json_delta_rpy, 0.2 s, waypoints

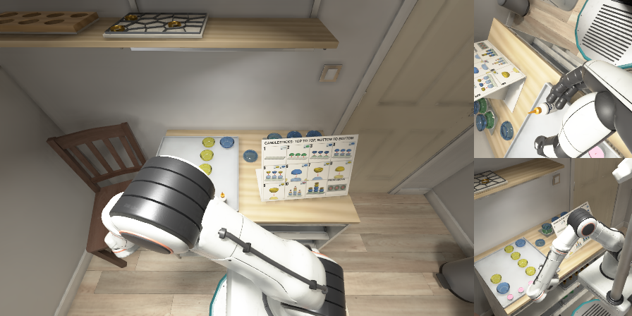R 361 282 130, 90 -39 -20, -40 -56 -72, 65, tips 22 23 177, 33 110 178, 9 110 178, -14 57 94, -30 55 85. Base. Head 0 50. Camera 17 159 828, 64 0 -77, 0 -100 0

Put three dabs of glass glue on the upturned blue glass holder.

{"arm": {"position": {"x": -2.3, "y": -6.4, "z": -7.2}, "rotation": {"roll": -5.9, "pitch": 3.8, "yaw": 4.8}, "thumb": {"thumb_x": 0.0, "thumb_y": 0.4, "thumb_z": 0.0}, "index": {"index_x": 0.0, "index_y": -0.3, "index_z": 0.0}, "middle": {"middle_x": 0.0, "middle_y": -0.7, "middle_z": 0.0}, "ring": {"ring_x": -0.1, "ring_y": -0.3, "ring_z": -0.2}, "little": {"little_x": 0.6, "little_y": -0.1, "little_z": -0.6}}, "base": {"forward": 0.1, "left": 0.0, "turn_left": 0.0}}
